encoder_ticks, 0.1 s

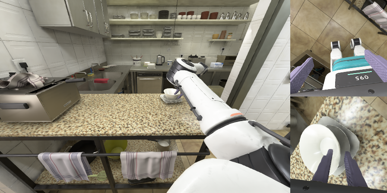R joints 110 30 97 63 95 79 5, 432 -735 68, 48 -8 -87, -86 15 -49, 29. L joints 143 22 -83 90 -37 112 -97, 271 71 341, 0 0 -100, 0 -100 0, 128. Torso joints 330. Camera 134 -65 409, 62 -63 -46, -71 -70 0
3305,2393,3153,2760,3132,2951,2106,29,3678,2298,1109,3071,1630,3323,941,128,330

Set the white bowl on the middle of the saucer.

3305,2393,3154,2761,3132,2950,2105,36,3678,2299,1109,3071,1630,3323,941,128,330
